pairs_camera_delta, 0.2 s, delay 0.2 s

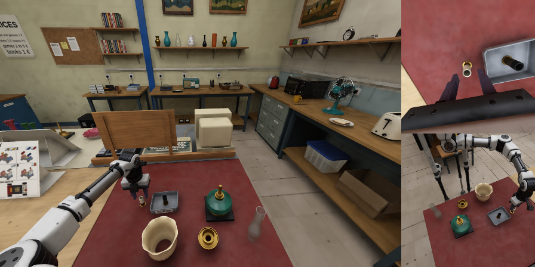R -291 303 699, 0 87 49, 99 -6 10, 44. Base. Camera 1495, 0 -87 -49

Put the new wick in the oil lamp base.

position x=+0 y=+9 z=+5 rotation rx=+0.0 ry=+0.0 rz=+0.0 grip=+3
